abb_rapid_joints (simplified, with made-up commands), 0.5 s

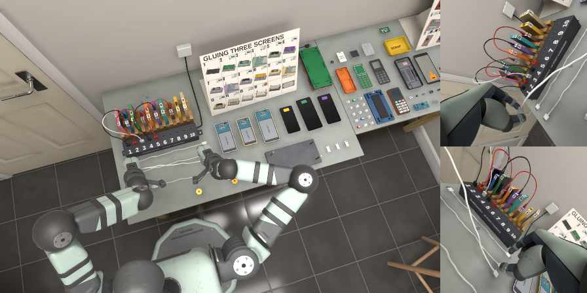R joints 113 60 73 134 64 22 -21, 441 -189 133, -2 13 -99, 100 9 0, 12, tips 12 22 105, 13 57 106, 5 36 63, -8 34 55. L joints 141 0 57 118 66 -1 13, 453 63 188, 0 27 -96, -100 1 0, 5, tips 12 -27 104, 14 -51 106, 5 -38 52, -8 -36 47. Torso joints 700. Base. Camera 181 -162 1253, 25 -10 -96, -28 -96 2
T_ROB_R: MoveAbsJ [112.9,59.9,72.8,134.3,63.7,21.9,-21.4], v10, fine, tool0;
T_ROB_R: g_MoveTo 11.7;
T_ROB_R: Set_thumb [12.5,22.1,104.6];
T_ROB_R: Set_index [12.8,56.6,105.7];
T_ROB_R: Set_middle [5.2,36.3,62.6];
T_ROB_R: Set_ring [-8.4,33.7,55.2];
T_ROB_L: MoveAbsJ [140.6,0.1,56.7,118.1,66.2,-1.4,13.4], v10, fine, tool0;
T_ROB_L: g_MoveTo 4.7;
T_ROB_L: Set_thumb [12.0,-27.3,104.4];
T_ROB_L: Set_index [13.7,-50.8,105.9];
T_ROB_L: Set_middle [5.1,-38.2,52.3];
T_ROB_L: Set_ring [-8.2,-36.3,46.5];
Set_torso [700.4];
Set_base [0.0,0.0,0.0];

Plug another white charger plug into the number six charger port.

T_ROB_R: MoveAbsJ [111.7,57.9,71.5,134.0,64.3,25.1,-18.7], v30, fine, tool0;
T_ROB_R: Set_thumb [12.4,22.3,104.6];
T_ROB_R: Set_index [12.7,56.5,105.7];
T_ROB_R: Set_ring [-8.4,33.7,54.4];
T_ROB_L: MoveAbsJ [146.5,1.7,61.8,112.8,65.9,-10.0,10.4], v150, fine, tool0;
T_ROB_L: g_MoveTo 0.0;
T_ROB_L: Set_thumb [13.6,-37.9,101.3];
T_ROB_L: Set_index [15.0,-39.6,102.3];
T_ROB_L: Set_middle [5.1,-38.3,52.3];
T_ROB_L: Set_ring [-8.2,-35.9,46.8];
